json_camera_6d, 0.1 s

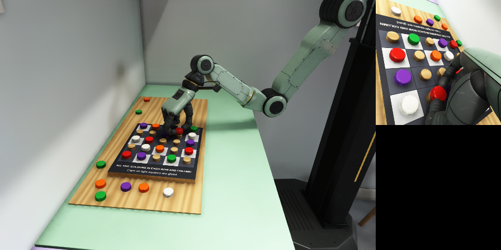R -36 26 951, -1 88 48, -79 29 -54, 13, tips 22 33 128, 24 78 130, 8 53 80, -13 50 71. Base. Camera 527, 1 -88 -48
{"arm": {"position": [-0.036, 0.026, 0.951], "rotation": [0.612, 0.385, -0.691, -0.791, 0.291, -0.538], "gripper": 0.013, "thumb": [0.022, 0.033, 0.128], "index": [0.024, 0.078, 0.130], "middle": [0.008, 0.053, 0.080], "ring": [-0.013, 0.050, 0.071]}, "base": [0.000, 0.000, 0.000]}

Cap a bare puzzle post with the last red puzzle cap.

{"arm": {"position": [-0.036, 0.028, 0.952], "rotation": [0.612, 0.386, -0.691, -0.791, 0.291, -0.538], "gripper": 0.010, "thumb": [0.022, 0.035, 0.127], "index": [0.024, 0.074, 0.129], "middle": [0.008, 0.053, 0.080], "ring": [-0.013, 0.050, 0.072]}, "base": [0.000, 0.000, 0.000]}
